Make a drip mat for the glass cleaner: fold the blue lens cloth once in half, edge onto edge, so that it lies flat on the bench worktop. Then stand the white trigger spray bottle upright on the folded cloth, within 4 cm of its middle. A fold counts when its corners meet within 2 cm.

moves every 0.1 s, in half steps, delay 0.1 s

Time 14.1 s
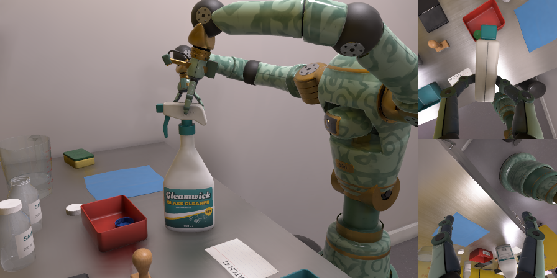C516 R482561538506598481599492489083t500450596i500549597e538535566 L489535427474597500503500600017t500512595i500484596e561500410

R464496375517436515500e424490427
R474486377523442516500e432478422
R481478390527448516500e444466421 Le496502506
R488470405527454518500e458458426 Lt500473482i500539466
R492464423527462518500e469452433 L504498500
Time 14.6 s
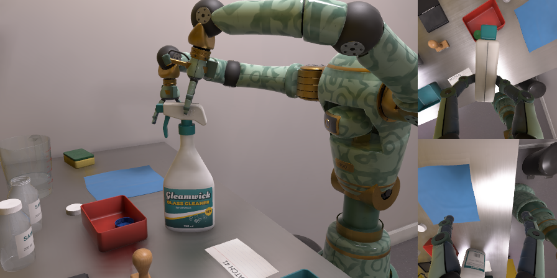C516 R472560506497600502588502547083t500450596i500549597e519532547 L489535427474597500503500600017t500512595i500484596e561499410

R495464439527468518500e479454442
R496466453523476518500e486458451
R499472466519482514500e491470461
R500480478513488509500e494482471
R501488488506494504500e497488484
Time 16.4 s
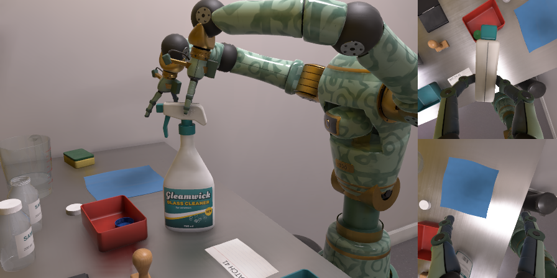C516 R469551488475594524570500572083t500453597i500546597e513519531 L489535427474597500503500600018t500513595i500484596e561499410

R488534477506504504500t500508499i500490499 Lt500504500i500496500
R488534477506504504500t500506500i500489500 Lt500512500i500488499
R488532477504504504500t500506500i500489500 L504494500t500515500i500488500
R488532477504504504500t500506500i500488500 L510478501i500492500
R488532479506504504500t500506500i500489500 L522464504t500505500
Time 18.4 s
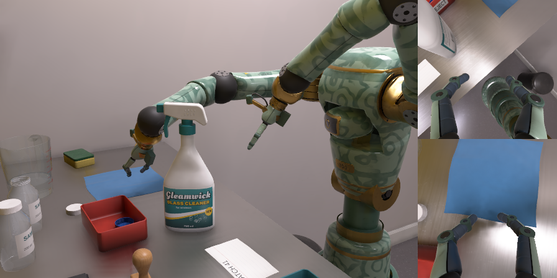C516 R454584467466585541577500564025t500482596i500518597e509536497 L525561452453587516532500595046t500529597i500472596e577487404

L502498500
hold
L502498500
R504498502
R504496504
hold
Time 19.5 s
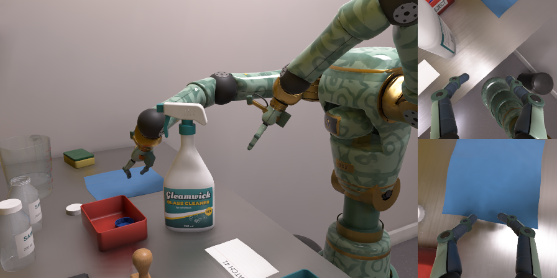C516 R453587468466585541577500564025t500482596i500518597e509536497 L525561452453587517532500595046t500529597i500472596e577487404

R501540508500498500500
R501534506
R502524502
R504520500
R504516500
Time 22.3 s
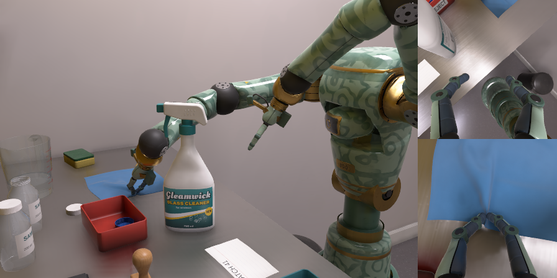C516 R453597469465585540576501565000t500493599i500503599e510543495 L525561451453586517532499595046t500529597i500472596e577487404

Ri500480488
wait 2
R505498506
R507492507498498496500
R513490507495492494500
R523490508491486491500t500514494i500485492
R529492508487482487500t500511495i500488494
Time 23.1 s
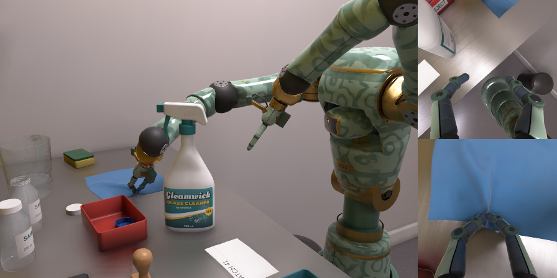C516 R454596469466586538575500567000t500493599i500503598e509542499 L525561451453587517532499595046t500529597i500472596e577487404

R531496509485478485500
R533498509483478483500
R535496509484478481500
R535496509486478481500
R535496509488478481500
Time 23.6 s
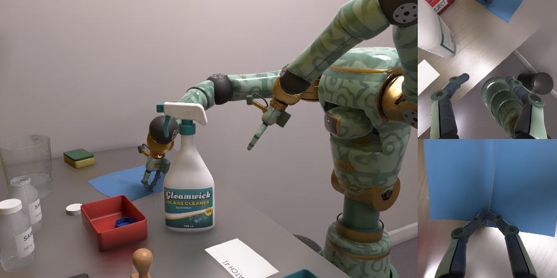C516 R462596471475595519560500580000t500493599i500503598e508539514 L525561452453587517532500595046t500529597i500472596e577487404

R533498509488480481500
R531498509488482481500
R528498506491486483500
R520498504495490488500
R512500501497494494500
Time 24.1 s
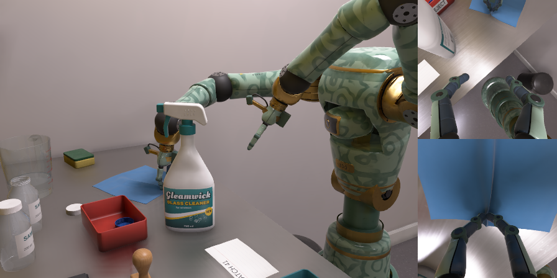C516 R470596473489599505545500589000t500493599i500503598e509539523 L525561452453587517532500595046t500529597i500472596e577487404

hold
hold
hold
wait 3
R502498498
hold
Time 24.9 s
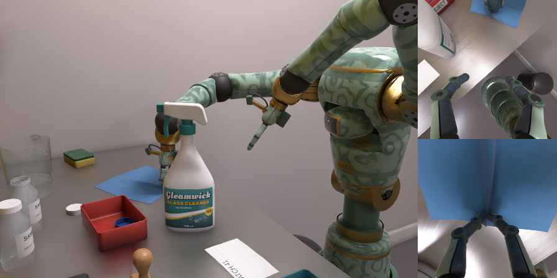C516 R472596474492600503542500591000t500496598i500501598e509540524 L525561452453587517532500595046t500529597i500472596e577487404

Ri500490495
Rt500510496i500488494
Rt500511495i500486493
Rt500512495i500484492
Rt500512494i500484491
Rt500510495i500486492 Lt500497500i500504501
Rt500506496i500490494 Lt500490500i500505501
Rt500495499i500503498 Li500505500
Rt500487499i500513499 Lt500495500i500505500
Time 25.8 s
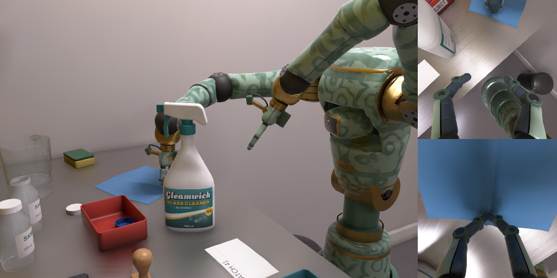C516 R471596473492600503542500591000t500496597i500503598e509540524 L525561452453587517532500595038t500523597i500475597e577487404

Rt500486499i500515499 Lt500497500i500505500
Lt500498499i500502499
Ri500508500 Lt500489497i500514496
Lt500497499i500504499
Lt500502501i500501501
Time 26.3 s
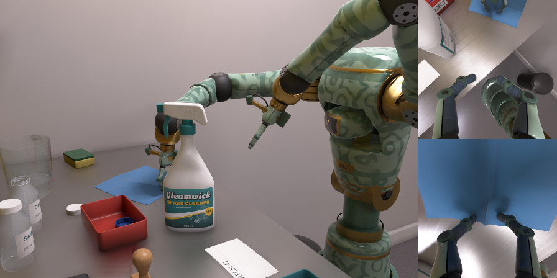C516 R471596473492600503542500591024t500482596i500517597e509540524 L525561452453587517532500595020t500514595i500484595e577487404

Li500496502
Lt500504501
R500482502 Lt500501500
R498462506
R487454513502500502500
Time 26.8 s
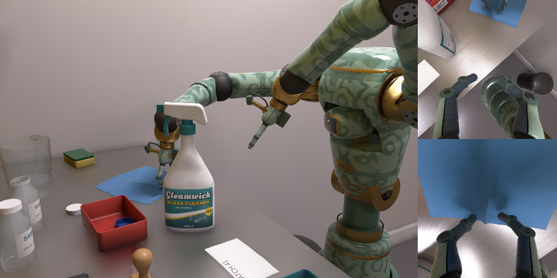C516 R471593474492600503542500591026t500481596i500518597e509539524 L525561452453587517532500595026t500519597i500482597e577487404

R472452522503502506500 L502500500
R455464538507506511500 L490506505500502502500
R440480551509510515500 L473514510502506504500e473514514
R431488556509512517500 L452524516503508506500
R429490558511510517500 L438532523503512508500
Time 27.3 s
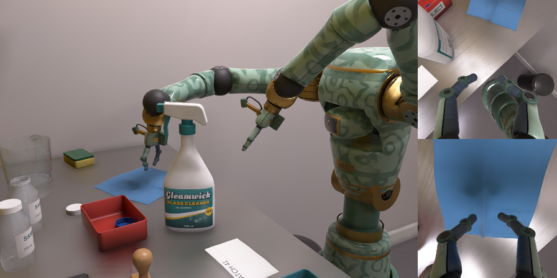C516 R459585484484598509547499588026t500481596i500518597e510535525 L520563453451585519535500594025t500518596i500482597e574488405

R429490558511510517500 L430536526503514508500
R433490555509510517500 L428538526505514510500
R446490544507508515500 L428538526505514510500
R463492533507506511500 L426538526505514510500e450570516
R482496519503504506500 L428536524505514510500e455576514
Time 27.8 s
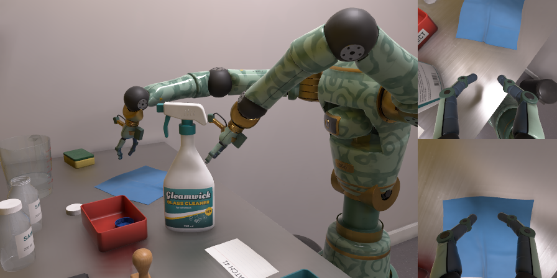C516 R440582498471594519555500584026t500481596i500518597e509535520 L499574461448580529547499588025t500518596i500482597e560501411

R498498506 L432536524505514510500e460574519
R504496500 L446528520503510508500e468566517
L463520515501508506500e479554512
L481512506e487536507
L496502502e496516502
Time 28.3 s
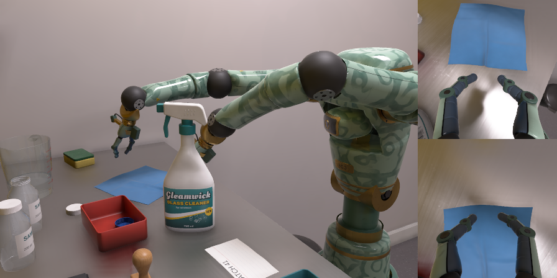C516 R438582500470593520556500583026t500481596i500518597e508536519 L483582466446576536556500583025t500518596i500482597e550519415

Le500506498
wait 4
R506498499
hold
hold
R504512498502498502500 L495512508504494504500e493518509
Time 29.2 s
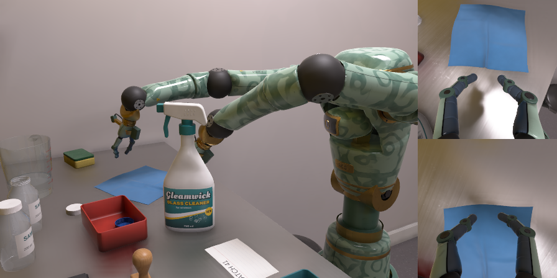C516 R438582500470593520556500583026t500481596i500518597e508536519 L482582466446576536556500583025t500518596i500482597e550520415

R504528498502496502500 L487526517505488508500e487538517
R502536498500496502500 L482534525505486510500e485556517
R502534496500496502500e498516482 L480536526507484511500e484566519
R502530496502496500500 L482534521505484510500
R504526496 L487530515503488508500
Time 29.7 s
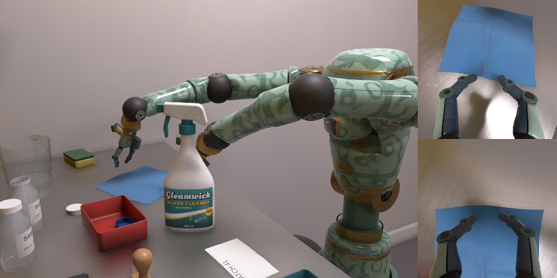C516 R438590499468593520553500585026t500481596i500518597e508539518 L477589471437570534547500588025t500518596i500482597e547530419

R506524499500498502500 L493526509504494504500
R504518500 L500522504502498502500
R506514501500500500500 L504520500
R506514499 L506518499
hold
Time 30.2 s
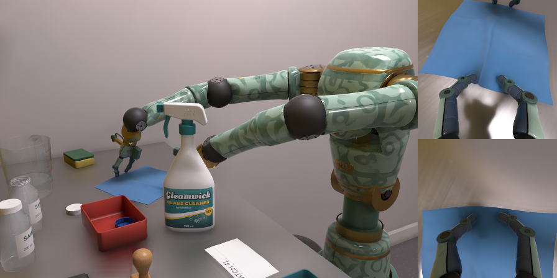C516 R437597499468593520552500585026t500481596i500518597e508542516 L475597474433567531542500591025t500518596i500482597e546540422

R506502501 L504502498
hold
hold
Rt500505500i500496500 Lt500495500i500505500
hold
hold
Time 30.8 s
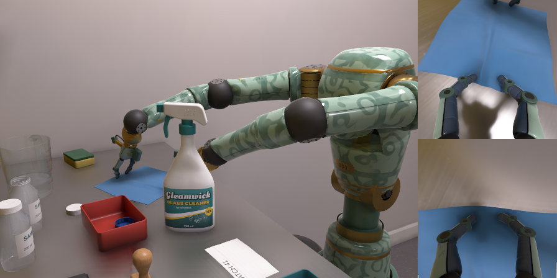C516 R438598499468593520552500585024t500482596i500517596e508543515 L475598474432567531542500591024t500518597i500483597e546541422

Rt500505500i500496500 Lt500495500i500505500
Rt500505500i500496500 Lt500494500i500505500
Ri500496500 Li500505500
Rt500505500i500496500 Lt500494500i500505500
Rt500505500i500496500 Lt500493499i500505500
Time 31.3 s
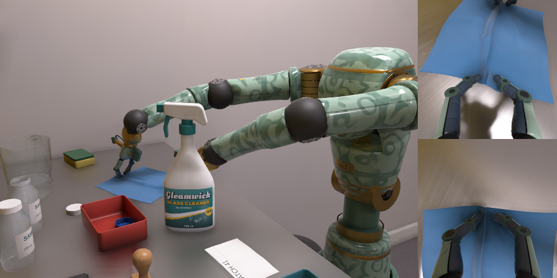C516 R437598499467593519552501585013t500487596i500512596e508543515 L475598474432567532542499591013t500513597i500489597e546541422

Rt500505500i500496501 Lt500493499i500505500
Rt500505500i500496501 Lt500492499i500506500
Rt500505500i500496500 Li500506500
Rt500505500i500495500 Lt500494499i500506499
R504502500t500506500i500494500 Lt500493499i500506499
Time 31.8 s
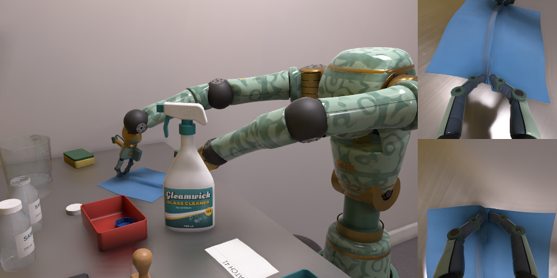C516 R438597499467593519552500585003t500492597i500507597e508543515 L475598474432567532542499591002t500507597i500494598e546541422

Li500507499
Rt500507499i500493499 Lt500492499
Rt500508499i500492499 Lt500491496i500511495
Rt500510495i500488494 Lt500478486i500529479
Rt500522485i500470478 Lt500468474i500538460
Rt500532473i500461459 Lt500466469i500539452
Rt500534469i500461453 Li500538454
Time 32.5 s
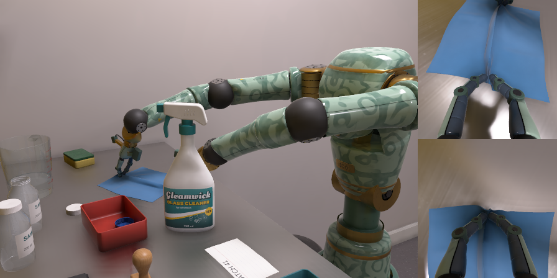C516 R437597499467593519552500585000t500494598i500505598e508543514 L475597474432566532542499591000t500507598i500496598e546541422

Rt500533470i500461455
Ri500462455
Lt500466470
Ri500462456 Li500538455
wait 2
R506486501495494492500 L504486498
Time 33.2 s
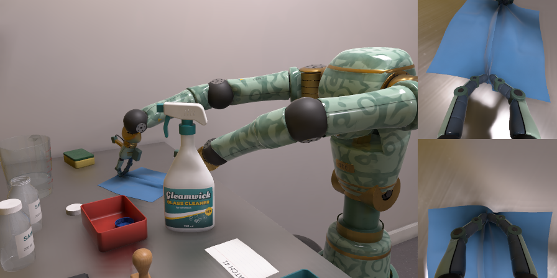C516 R437597499468593519552500585000t500495597i500504597e508543514 L475598474432567532542499591000t500507598i500496597e546541422

R506468501491490483500 L502468498
R506458501490490481500t500531474i500463461 L504458500t500468474i500537460
R510460499490490481500t500528479i500468471 L506460499t500473482i500532473
R510474499493492487500t500524486i500476483 L506474499t500479488i500525483
Rt500521488i500478486
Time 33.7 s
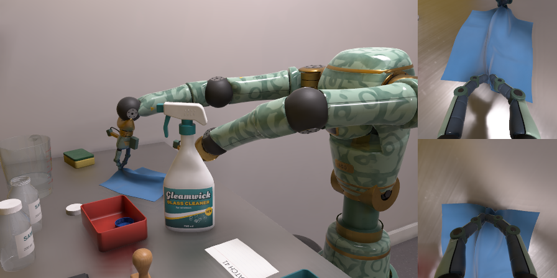C516 R437590499480597510546500589000t500494598i500501596e508541509 L475590474433567531542500591000t500507598i500496597e546535421

hold
hold
Rt500522486i500473480
R508496499t500521488i500475483
R508498499502502502500
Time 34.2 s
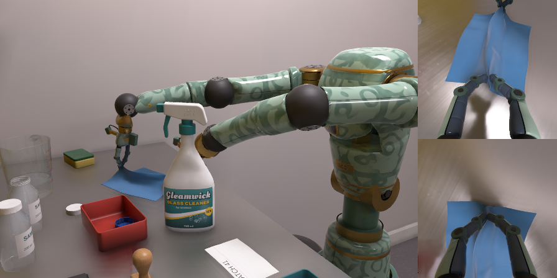C516 R438590499482598509544500590000t500494598i500503598e508541507 L475589474433567531542500591000t500507598i500496598e547534421

R508502499504504504500
R510510501503506508500
R512516501505508512500
R510518499507510515500
R508516497507508513500
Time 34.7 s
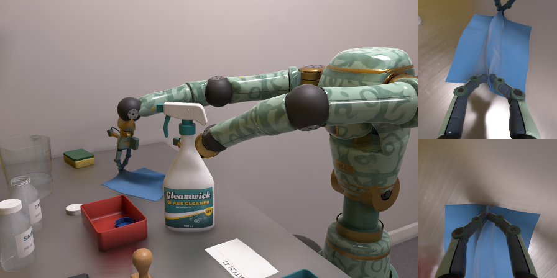C516 R438592499476596513548500588000t500495598i500504598e508541513 L475589474433567531542500591000t500507598i500496598e547534421

R508510499505506508500
R508504501
hold
hold
R504498498
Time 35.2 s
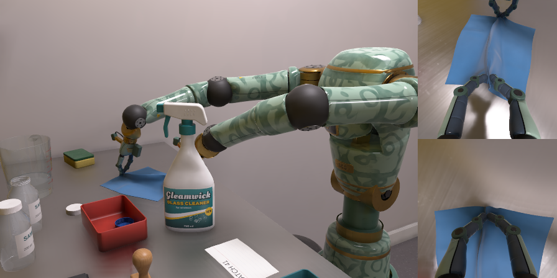C516 R438595498471594518552500585000t500495598i500504598e508541516 L475589474433567531542500591000t500507598i500496598e547534421

hold
Rt500520488i500476483
Rt500511493i500485490
Rt500496498i500503498
Rt500486498i500515499
Rt500485499i500517500
Rt500487500
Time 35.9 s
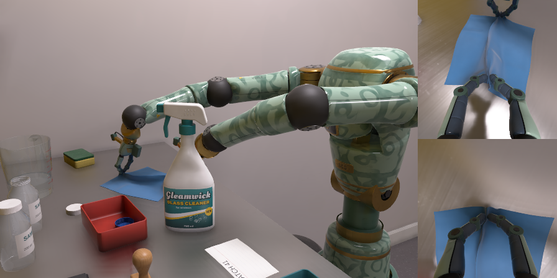C516 R438595498471594518552500585004t500491596i500506596e508542515 L475589474433567531542500591000t500507598i500496598e547534421

Rt500495500i500507500
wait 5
R506496501
hold
R506496502
R506496501
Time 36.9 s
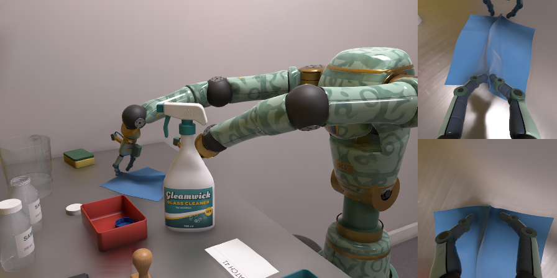C516 R438595498471594518552500585029t500479596i500520597e508542515 L475589474433567531542500591000t500507598i500496598e547534421

hold
hold
R508500503
R509504507
R509510509
R508512505
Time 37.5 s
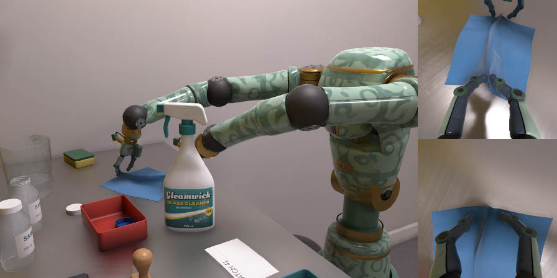C516 R439596499471594518552500585029t500479596i500520597e508542517 L475589474433567531542500591000t500507598i500496598e547534421

R506510501
hold
hold
hold
Rt500505500i500496500
hold
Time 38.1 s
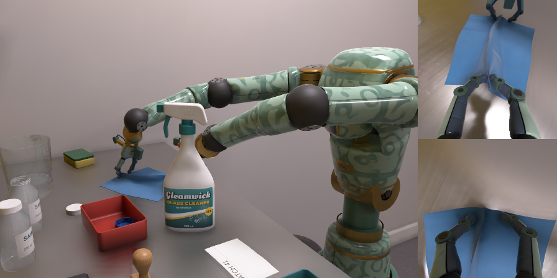C516 R439598500471594518552500585029t500480596i500520596e509543517 L475589474433567531542500591000t500507598i500496598e547534421

hold
Rt500505500i500496500
Ri500496500
Rt500504500
Rt500504500i500496500
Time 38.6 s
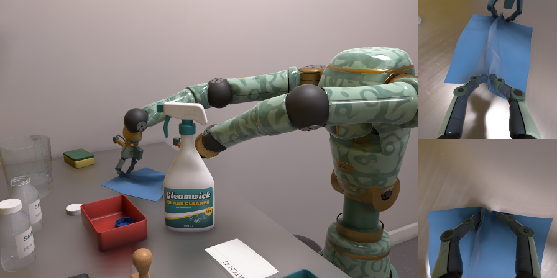C516 R439598500471594518552500585017t500486596i500514596e509543517 L475589474433567531542500591000t500507598i500496598e547534421

Rt500504501i500496501
Rt500504501
Rt500504500i500496500
Rt500505500i500495500
Rt500505500i500495500
Rt500504500
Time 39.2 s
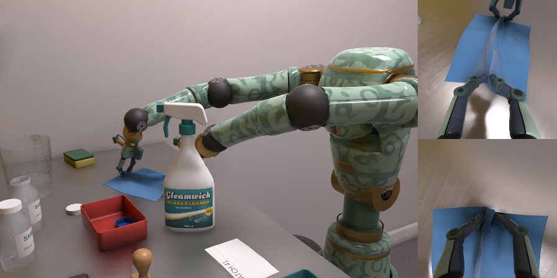C516 R439597500471594518552500585005t500493596i500509596e509543517 L475589474433567531542500591000t500507598i500496598e547534421

Rt500505500i500496500
Rt500505500i500495500
Rt500506500i500494500
Rt500502499i500497499
Rt500516490i500477486
Rt500527479i500465469
Rt500531471i500461456
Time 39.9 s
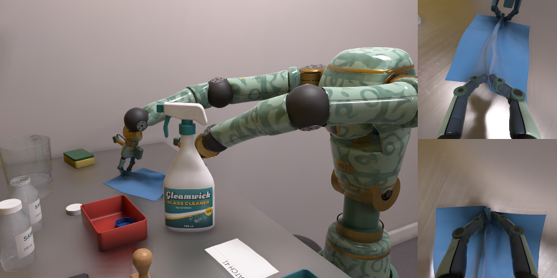C516 R439597500471594518552500585000t500496597i500507598e509543517 L475589474433567531542500591000t500507598i500496598e546534421

hold
Ri500461457
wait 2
R510462505497496492500 L508478503
R515424511491492483500 L513458507500504500500e502462500
R528412522489496485500t500529475i500463463 L523452518500508500500
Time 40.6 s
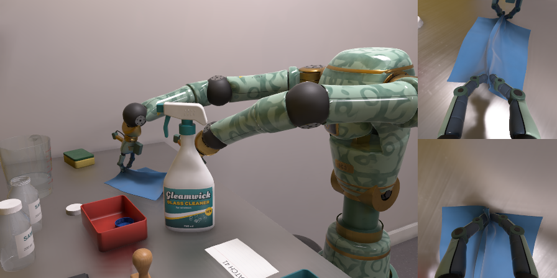C516 R439592500475596515550500586000t500496597i500507597e508541518 L475586474433567532542499591000t500507598i500496598e547533421

R539418537493504489500t500524483i500468475 L528454528500512500500
R547440556497514494500t500518490i500475485 L531462537500516500500
R555462567498520496500t500518489 L533470541500518502500
R558472571500522498500 L535474543500518502500
R560474569500524500500 L537474543500518500500
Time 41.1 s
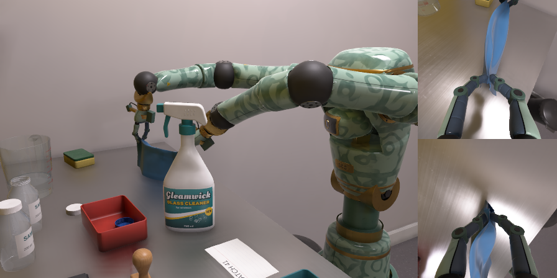C516 R451576514483598512559500581000t500496597i500507597e513532537 L482576484437567540554500584000t500507598i500496598e548523421

R563478565500524500500 L539478541500518500500
R567482560500522500500 L543484540500516500500
R570490552500518500500 L549490534500514500500
R571496544500514500500 L554498529500512500500
R571500538500512500500 L556502527500510500500
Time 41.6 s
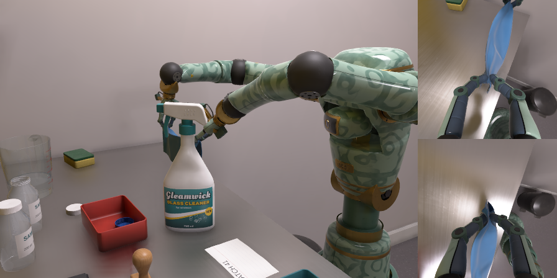C516 R469572531486598515574500568000t500496597i500507597e527532557 L494572495444567549566500575000t500507598i500496598e548519423

R571504536500512500500 L556504525500508500500t500478488e500500502
R566504532502512498500 L550502522500508500500
R556502527500510498500 L545502520500506500500
R535500515500506500500 L527502510
hold
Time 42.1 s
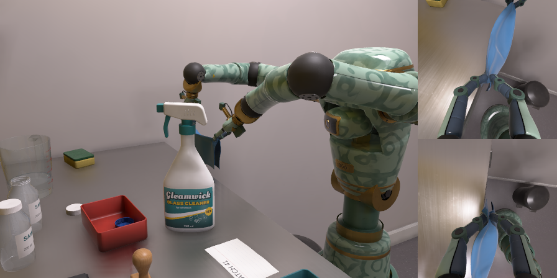C516 R485573540488598517580500560000t500496597i500507597e541536569 L506573501448567553571500570000t500507598i500496598e548520423

hold
hold
hold
hold
R502498498
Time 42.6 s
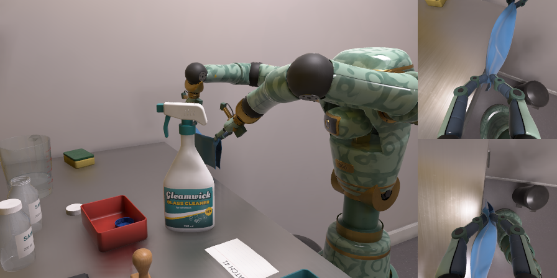C516 R486573540488598517580500559000t500496597i500507597e542536569 L507573501448567553571500570000t500507598i500496598e548520423

R500500498
hold
hold
hold
hold
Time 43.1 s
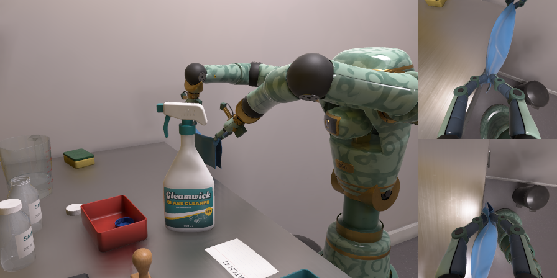C516 R485573540488598517580500559000t500496597i500507597e542536569 L507573501448567553571500570000t500507598i500496598e548520423

hold
hold
hold
hold
hold
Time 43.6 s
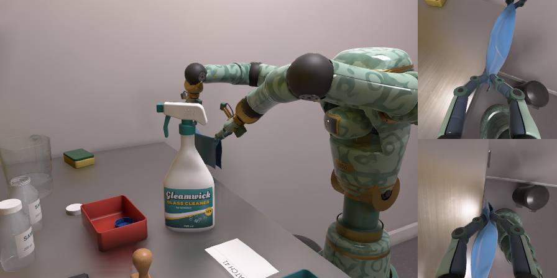C516 R485573540488598517580500559000t500496597i500507597e542536569 L507573501448567553571500570000t500507598i500496598e548520423

hold
R516512505 L516514505
R525530510 L527530510
R523542510 L523542510
R514548505 L514550505
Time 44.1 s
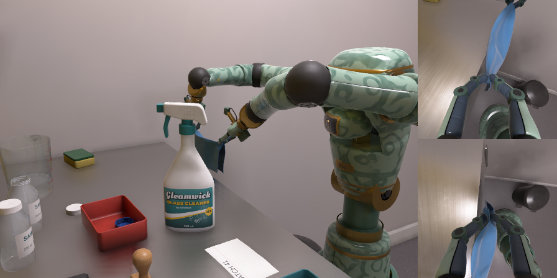C516 R488578542487598517580500559000t500496597i500507597e545537571 L510578503448567553571500570000t500507598i500496598e547524423

R500550498 L500552498
R487548491 L487548491
R471534484502500498500 L471536484
R460522479504500496500 L460524479500498500500e500506504
R452514476504500494500 L454514476e499498506
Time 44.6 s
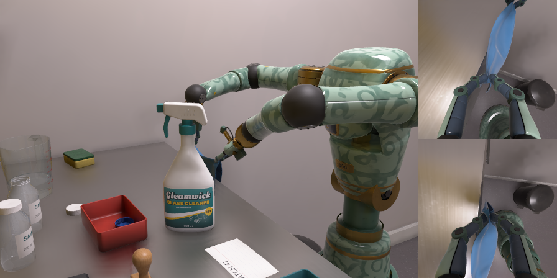C516 R484590540489598518580498559000t500496597i500507597e541537569 L505590501448567553571500570000t500507598i500496598e546535424

R452510476504500494500 L454510476500496500500e499496508
R454508476504500494500e446492453 L454508476e500506504
R454508476504500494500 L454508476500498502500
R452506476504500494500 L454508476500496502500e499510510
R452508476505500492500 L454508478e499518512
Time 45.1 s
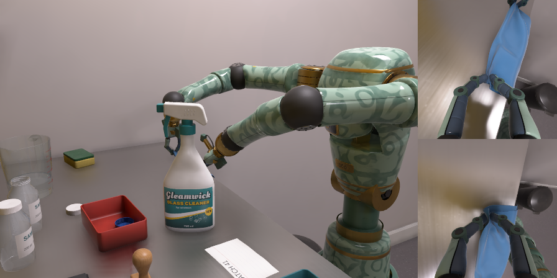C516 R470594533495597522580491559000t500496597i500507597e526536557 L491594495446567551569500572000t500507598i500496598e546536425

R452508474507500493500 L454510476500498500500e499520514
R452508474507500491500 L454508476500496500500e499528516
R456506478507500493500 L458506478e501536514
R463504481506500495500 L467506483500498502500e503538512
R483502489 L485502489
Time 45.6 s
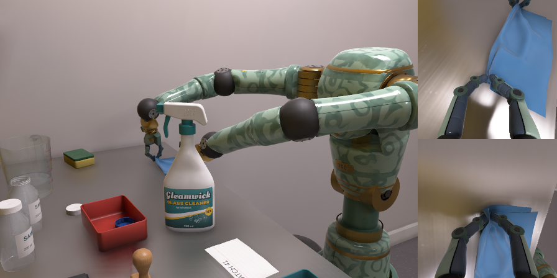C516 R456596527503596528579481558000t500496597i500507597e514538538 L478596489445567550567500574000t500507598i500496598e546542428

R498498496 L498500496500500500500
R504498500500500500500
hold
hold
hold
hold
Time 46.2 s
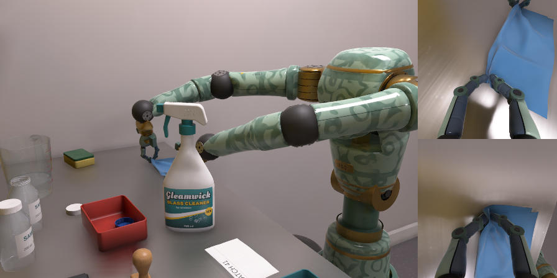C516 R454597526504596529579479558000t500496597i500507597e512539533 L476597488445567550567500574000t500507598i500496598e546545429

L508496499
R506496499
hold
hold
hold
R502496500t500515491i500478487 Lt500481489i500523485
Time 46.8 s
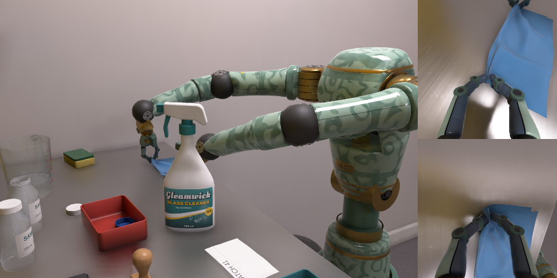C516 R455597526504596529579479558000t500496597i500507597e512539533 L476597488445567550567500574000t500507598i500496598e546545429

R502496498t500500498i500494496 L502496498t500492494i500510493
R502496496t500482500i500514500 L500496498t500505498i500494499
R500496496t500476499i500522499 L502496498t500509498i500488499
R500496496t500475499i500525500 L502496496t500510499i500486500
R500492498t500487499i500515499 L502494494i500490500
